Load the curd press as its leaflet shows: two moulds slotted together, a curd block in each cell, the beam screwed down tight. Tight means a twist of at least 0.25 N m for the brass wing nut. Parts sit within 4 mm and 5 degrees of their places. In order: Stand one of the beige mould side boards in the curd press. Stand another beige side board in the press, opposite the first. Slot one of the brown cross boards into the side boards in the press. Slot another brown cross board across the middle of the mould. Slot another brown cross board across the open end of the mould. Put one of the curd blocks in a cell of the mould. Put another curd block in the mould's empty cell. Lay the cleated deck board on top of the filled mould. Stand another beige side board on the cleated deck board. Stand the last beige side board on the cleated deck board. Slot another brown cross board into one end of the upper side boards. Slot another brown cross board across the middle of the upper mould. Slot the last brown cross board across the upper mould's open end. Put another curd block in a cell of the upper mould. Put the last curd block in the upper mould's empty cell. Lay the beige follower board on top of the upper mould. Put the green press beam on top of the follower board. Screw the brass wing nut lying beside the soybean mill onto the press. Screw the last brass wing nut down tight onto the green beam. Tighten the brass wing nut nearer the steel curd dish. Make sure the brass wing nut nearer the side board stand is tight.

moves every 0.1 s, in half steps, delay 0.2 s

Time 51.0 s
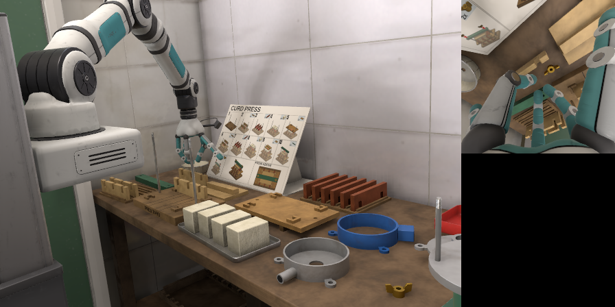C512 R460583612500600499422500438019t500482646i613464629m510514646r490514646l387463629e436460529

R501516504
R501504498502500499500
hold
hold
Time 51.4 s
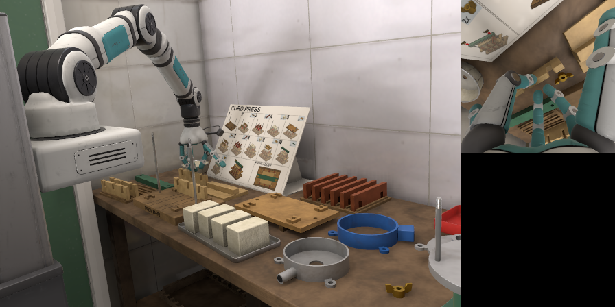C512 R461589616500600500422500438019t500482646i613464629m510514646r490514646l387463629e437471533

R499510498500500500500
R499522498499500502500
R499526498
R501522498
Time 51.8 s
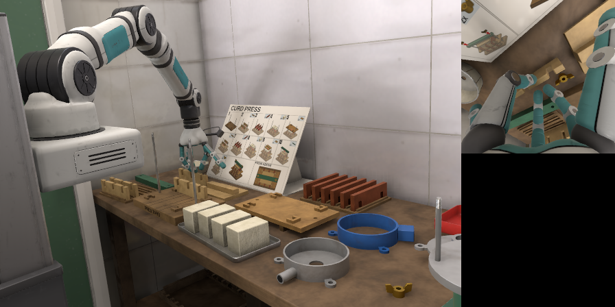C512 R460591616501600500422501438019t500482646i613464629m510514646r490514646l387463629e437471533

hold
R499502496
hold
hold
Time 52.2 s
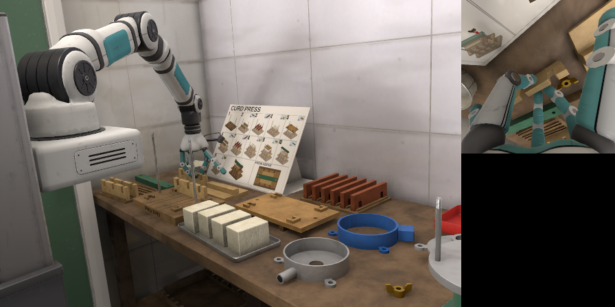C512 R460595616500600500422500438019t500482646i613464629m510514646r490514646l387463629e438475534

Rt500501500m499499500r500499500
Rt500505500m497496500r502496500
hold
Rt500505500m497496500r503496500
Rt500500499m500500499r503496500
Rt500508496i498500502m496494496r504495497l502501502
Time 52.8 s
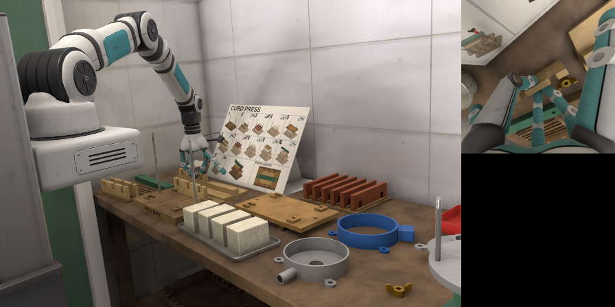C512 R460595616500600500422500438013t500486647i613464629m509512647r491512647l387463629e438475534

Rt500516490i495501505m492488491r507490491l506502505
Rt500522486i494502505m489484489r510485488
R501494498i494502505m490485489l506502505
R501482498i494502505m491485490r508486490l506502505
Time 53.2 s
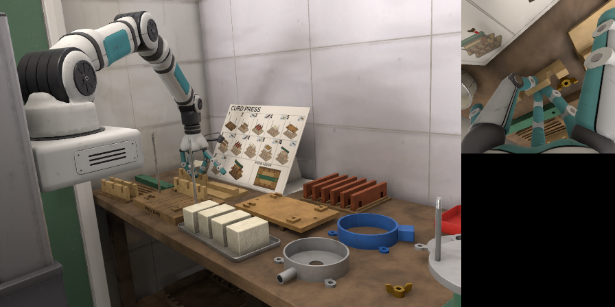C512 R460595616500600500422500438009t500487646i611464631m507510646r493511646l389464631e438475534

R499462498i494502505l506502505
R498436493i494502505m492485490l506502504
R498414487i494502504l506502504
R495402474i497501502l507502504
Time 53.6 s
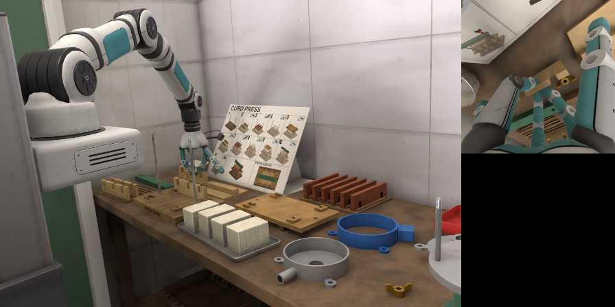C512 R461593616500600500422500438008t500488646i605466636m506510646r493510646l395466636e437472534

R493400460r508485490l507502504
R486402446i498501501l507502504
R484408433l507502504
R480416417498502501500i497501502m493484490
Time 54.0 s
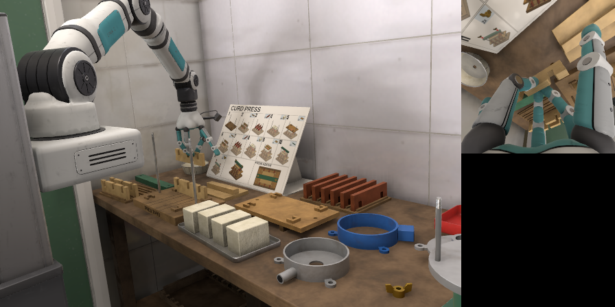C512 R460575613500600501422501438008t500488646i599468641m506510646r493510646l403469641e435456526

R478424404i497501502
R477428400
R475430397
R476430395
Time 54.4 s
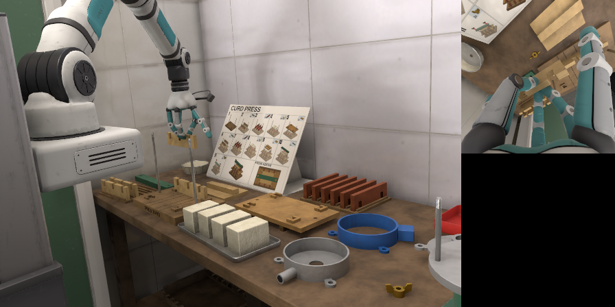C512 R455554594500600501421500439008t500488646i596469642m506510646r493510646l411471645e431436511

R476432395
R476438395r507485490
R475450397
R477474400
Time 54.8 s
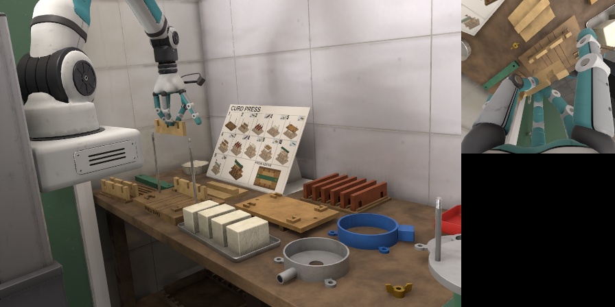C512 R450539572500600501421500439008t500488646i594470643m506510646r493510646l411471645e425421489

R479502407
R484534427m494484490r506484489
R489560451
R494574471
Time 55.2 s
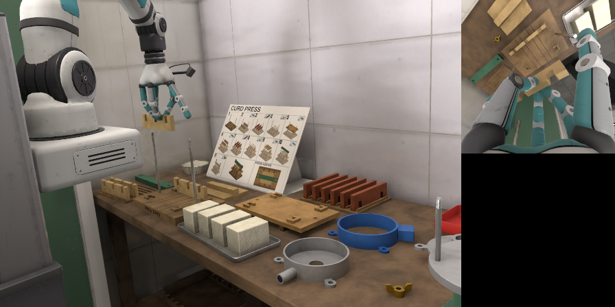C512 R445534551500600500421500439008t500488646i594470643m506510646r493510646l411471645e420414470

R497574482
R499572489
R502570494
R501568496
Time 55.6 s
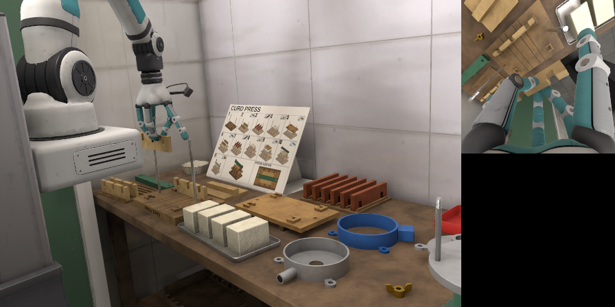C512 R443547544500600500421499439008t500488646i594470643m506510646r493510645l411471645e421415474

R501566498
R499568498m495484490r505484490
R501568498
R501566498502502499500
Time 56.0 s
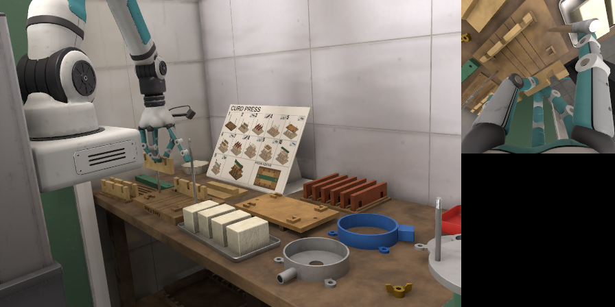C512 R443564544499600499421499439008t500488646i594470643m506510646r493510645l411471645e425420486

R501564498
R499550496
R499534496t500520486m496484491
R499514496
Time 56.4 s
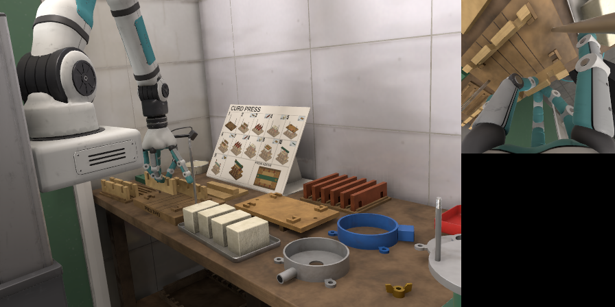C512 R443579544500600500421500439008t500488646i594470643m506510645r493510645l411471645e429427498

R501502498
hold
hold
R499500498502500501500
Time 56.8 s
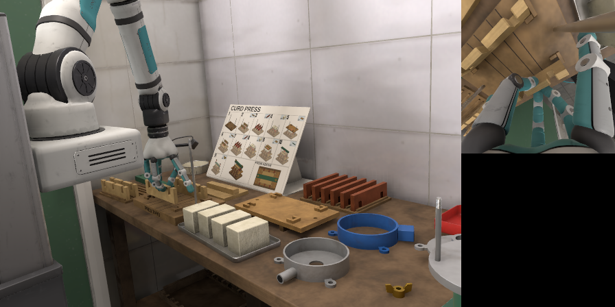C512 R443584544500600500421500439008t500488646i594470643m507509645r493509645l411471645e430429502

R499500496504500501500
R501500496506498502500
R501500496507498504500
R499504496509500505500m497483491r504484490
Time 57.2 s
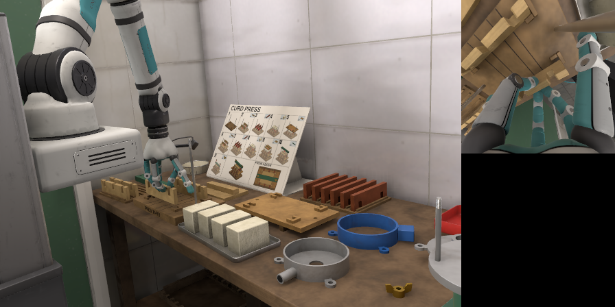C512 R443585544500600502421501439008t500488646i594470643m507509645r493509645l411471645e430429502

R501506498510500503500
R501510496506500502500
R502512494
R504510495
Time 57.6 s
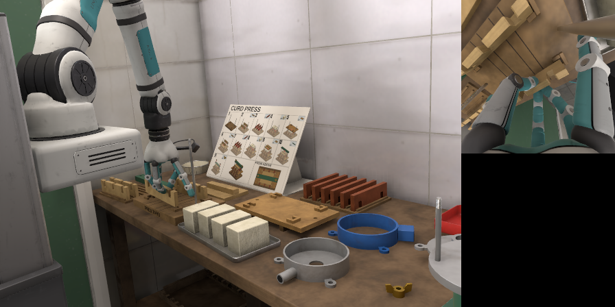C512 R443586544497600508421502439008t500487646i594470643m507509646r493509645l411471645e432429502

R504506495
R499504496497500497500
R496506499493500494500
R498504501493500494500
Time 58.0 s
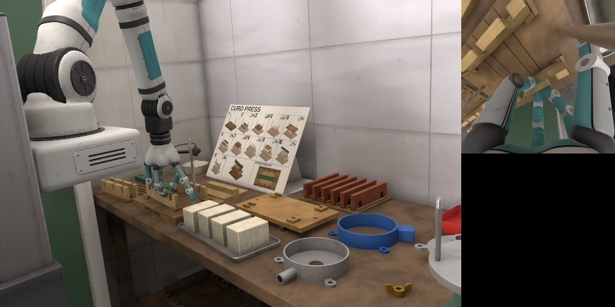C512 R443588543497600508421502439008t500487646i594470643m507509646r493509645l411471645e433431503

R500502500
R501500498t500521485m498484491r503484490
R501500498500500500500
hold
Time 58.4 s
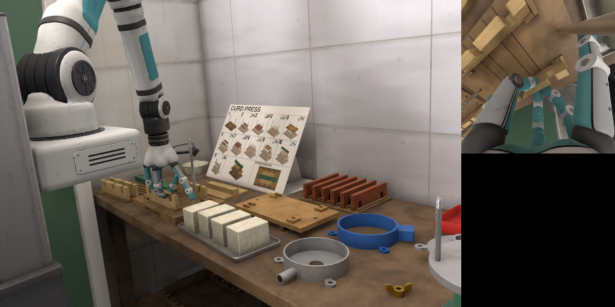C512 R443589543500600504421502439008t500487646i594470643m507509646r493509645l411471645e432432505

hold
R499498496t500516490m498488494r504490494
Rt500506497m500496498r501496498
Rt500499500m501500500r499500500
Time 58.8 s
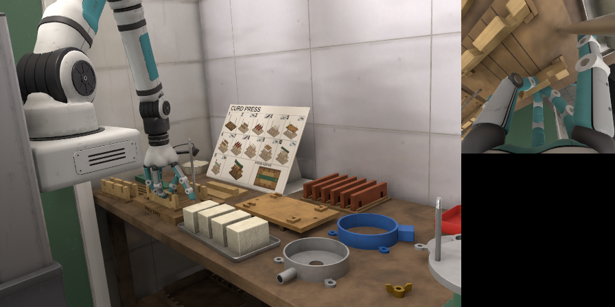C512 R443589543500600503421502439007t500487646i594470643m507509645r493509645l411471645e432432506

R501496498r499500500
R501490498m501500500r499500500
R501484498t500500499m501501499r499501499
R499472496t500500499
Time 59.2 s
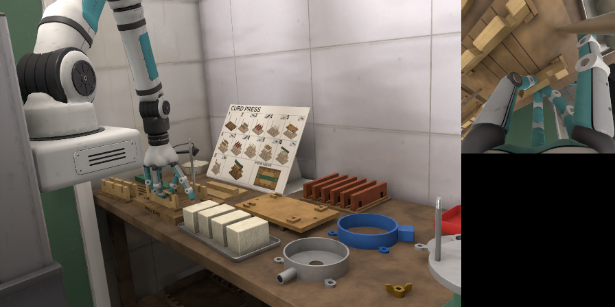C512 R443589543500600504421502439011t500484647i594470643m507510646r492510646l411471645e432432505

R499460498r499501499
R501440498t500499500i504499497m502502501r499501501l494498497
R504424499500502500500i510497493r499502501l487496492
R515410500500510500500i514495490m502502501r499502501l487496492
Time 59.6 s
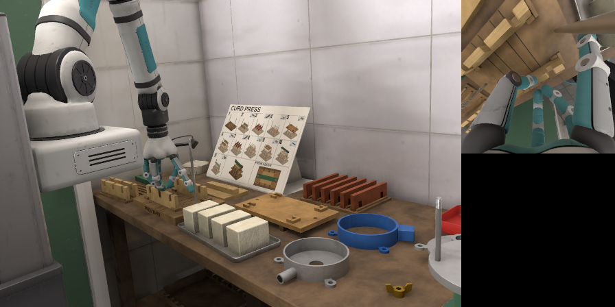C512 R443584543500600504421503439013t500484646i594470643m508511645r491511645l411471645e430428501

R530404504499520502500t500499501i512496491m501502501r499502501l487496491
R557414512499536504500i509497493l488496491
R582432517501554504500i505498496l491497493
R606460522500568506500l494498495
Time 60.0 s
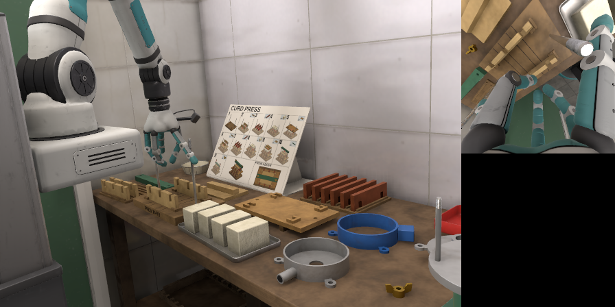C512 R446565544500600504416502445017t500483646i608465634m510513646r490513646l398467638e426420485

R618484524500576506500i503499497l497499497
R622502523498576506500
R624508517498574506500
R625512507501566504500l499500499
